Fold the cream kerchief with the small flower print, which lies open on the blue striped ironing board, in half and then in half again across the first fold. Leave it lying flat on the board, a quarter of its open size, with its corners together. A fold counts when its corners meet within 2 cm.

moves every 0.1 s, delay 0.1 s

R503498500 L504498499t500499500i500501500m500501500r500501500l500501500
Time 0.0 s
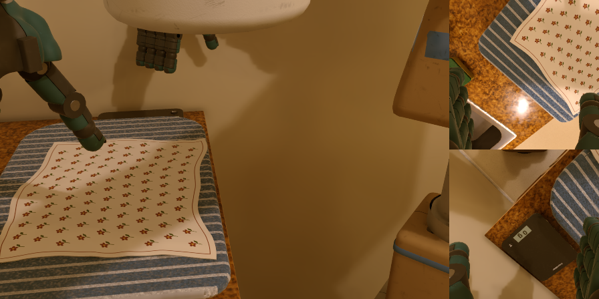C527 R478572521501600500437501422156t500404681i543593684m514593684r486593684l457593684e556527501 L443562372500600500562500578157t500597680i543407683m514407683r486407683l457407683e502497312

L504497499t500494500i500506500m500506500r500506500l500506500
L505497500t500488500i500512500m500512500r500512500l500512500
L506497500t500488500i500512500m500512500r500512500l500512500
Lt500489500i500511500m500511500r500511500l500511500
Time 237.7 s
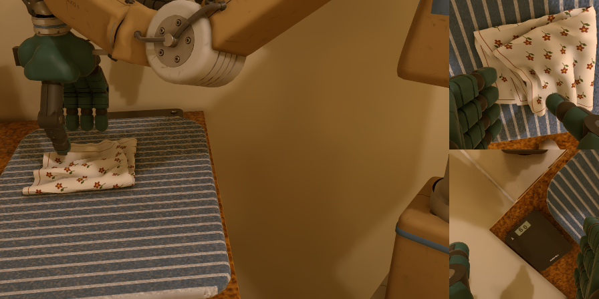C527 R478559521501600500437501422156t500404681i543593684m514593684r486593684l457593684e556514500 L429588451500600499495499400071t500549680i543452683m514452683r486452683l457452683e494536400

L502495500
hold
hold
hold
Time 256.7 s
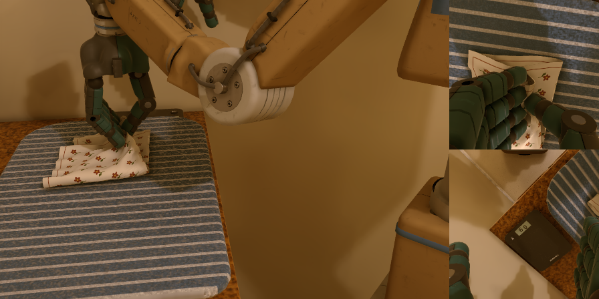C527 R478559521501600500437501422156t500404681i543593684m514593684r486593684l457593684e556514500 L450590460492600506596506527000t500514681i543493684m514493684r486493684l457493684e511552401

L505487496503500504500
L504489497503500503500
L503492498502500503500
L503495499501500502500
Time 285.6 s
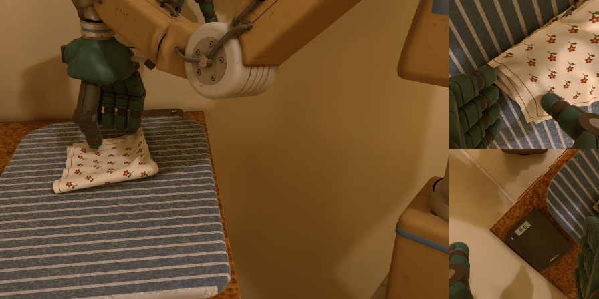C527 R478559521501600500437501422156t500404681i543593684m514593684r486593684l457593684e556514500 L440594464493600498478496402060t500538681i543452684m514452684r486452684l457452684e505544409

L502505499
L502506499501500500500
L502504500
L502502499501500500500
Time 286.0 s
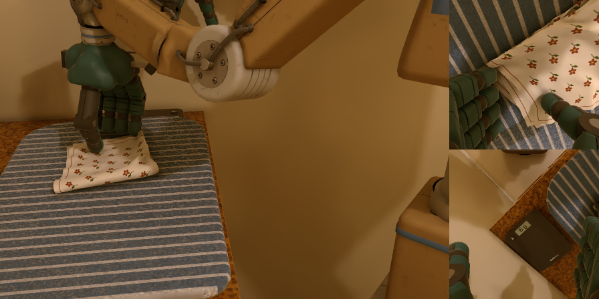C527 R478559521501600500437501422156t500404681i543593684m514593684r486593684l457593684e556514500 L440597464493600499478498402060t500538681i543452684m514452684r486452684l457452684e505545408

L502503499
hold
hold
Lt500513500
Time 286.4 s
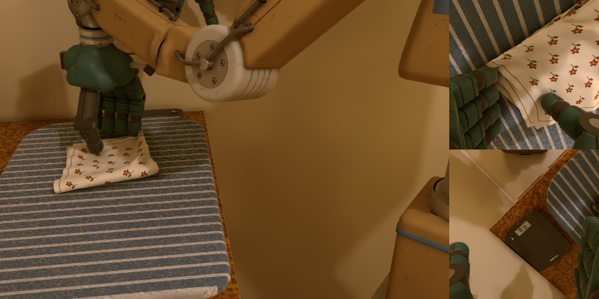C527 R478559521501600500437501422156t500404681i543593684m514593684r486593684l457593684e556513500 L440597464494600501478499402060t500538681i543452684m514452684r486452684l457452684e505545407

hold
hold
L503502499
hold
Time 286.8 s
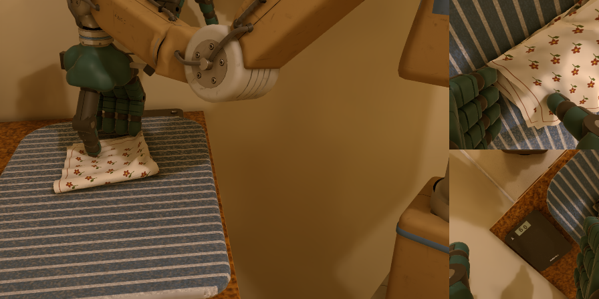C527 R478559521501600500437501422156t500404681i543593684m514593684r486593684l457593684e556513500 L440597464494600501478499402071t500549681i543452684m514452684r486452684l457452684e505545407

hold
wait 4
L503503499500500501500
hold
L502503498
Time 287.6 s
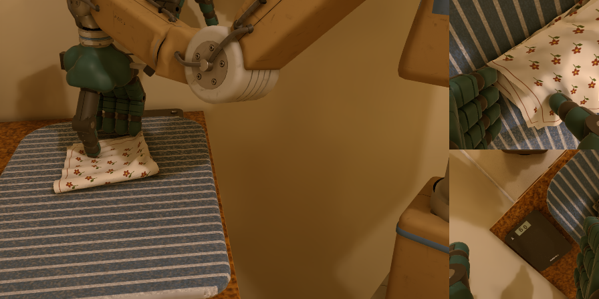C527 R478559521501600500437501422156t500404681i543593684m514593684r486593684l457593684e556514500 L440597464494600502478501402072t500550681i543452684m514452684r486452684l457452684e505545406

hold
L503503499
hold
Lt500509500
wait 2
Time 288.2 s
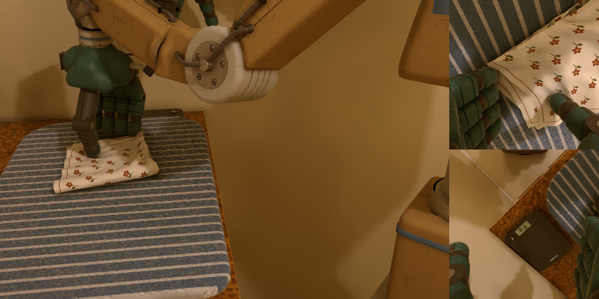C527 R478559521501600500437501422156t500404681i543593684m514593684r486593684l457593684e556513500 L440597464494600502478501402076t500554681i543452684m514452684r486452684l457452684e505545406

hold
hold
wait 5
Lt500508500
hold
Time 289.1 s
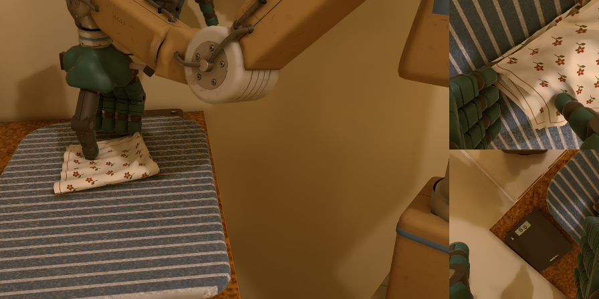C527 R478559521501600500437501422156t500404681i543593684m514593684r486593684l457593684e556513500 L440597464494600502478501403080t500558681i543452684m514452684r486452684l457452684e505545406

hold
hold
hold
hold
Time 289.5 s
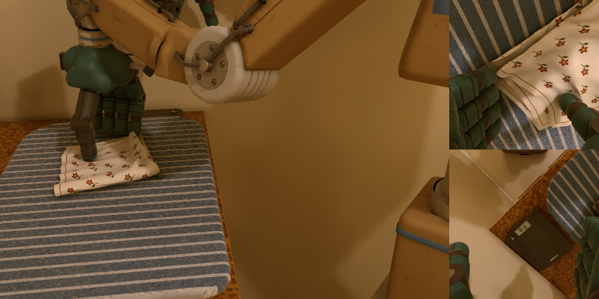C527 R478559521501600500437501422156t500404681i543593684m514593684r486593684l457593684e556513500 L440597464494600502478501403087t500565681i543452684m514452684r486452684l457452684e505545406

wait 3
L503502499498499502500
L503501500497499502500
L503501500497500502500
hold
hold
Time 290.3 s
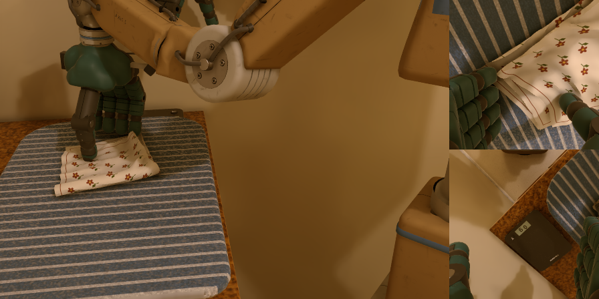C527 R478559521501600500437501422156t500404681i543593684m514593684r486593684l457593684e556513500 L440597464494600500478499402088t500565681i543452684m514452684r486452684l457452684e505545407

hold
Lt500486500
hold
hold
hold
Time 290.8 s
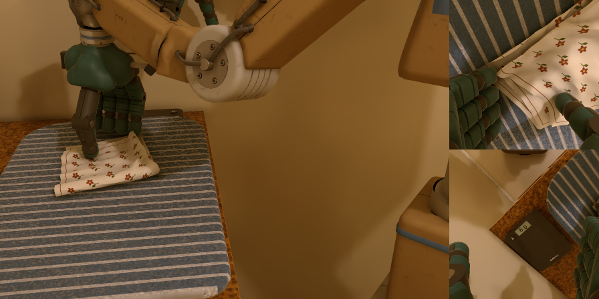C527 R478559521501600500437501422156t500404681i543593684m514593684r486593684l457593684e556513500 L440597464494600500478499402077t500555681i543452684m514452684r486452684l457452684e505545407

hold
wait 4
L503498500
L503493500
L503487502
